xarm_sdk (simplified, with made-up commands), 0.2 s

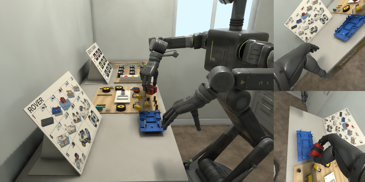R 456 41 173, 0 -1 -100, 71 70 -1, 47, tips 15 15 125, 23 77 125, 6 77 125, -10 42 56, -22 41 51. L 430 383 152, 0 0 -100, -91 43 0, 96, tips 15 12 123, 21 -106 124, 4 -106 125, -13 -107 122, -28 -104 102. Base. Camera 720 980 551, -19 -91 -38, -98 20 0
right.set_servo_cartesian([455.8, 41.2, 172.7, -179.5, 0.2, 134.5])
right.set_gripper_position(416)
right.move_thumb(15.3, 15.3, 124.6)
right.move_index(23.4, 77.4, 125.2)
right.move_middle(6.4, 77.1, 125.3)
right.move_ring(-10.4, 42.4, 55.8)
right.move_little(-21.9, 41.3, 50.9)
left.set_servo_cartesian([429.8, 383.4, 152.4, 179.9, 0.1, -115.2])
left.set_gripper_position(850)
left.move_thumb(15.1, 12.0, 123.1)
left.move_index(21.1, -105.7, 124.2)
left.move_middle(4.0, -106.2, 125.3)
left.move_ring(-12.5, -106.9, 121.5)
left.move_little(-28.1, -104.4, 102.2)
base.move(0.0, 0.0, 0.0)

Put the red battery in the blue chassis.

right.set_servo_cartesian([467.5, 87.1, 136.5, -180.0, -0.2, 154.3])
right.set_gripper_position(285)
right.move_thumb(16.2, 33.3, 122.0)
right.move_index(22.7, 69.4, 124.1)
right.move_middle(6.2, 67.6, 123.2)
right.move_ring(-10.2, 42.3, 55.8)
right.move_little(-21.5, 41.3, 50.9)
left.set_servo_cartesian([429.7, 383.5, 152.5, 179.9, 0.0, -115.2])
base.move(0.2, -0.1, 0.0)
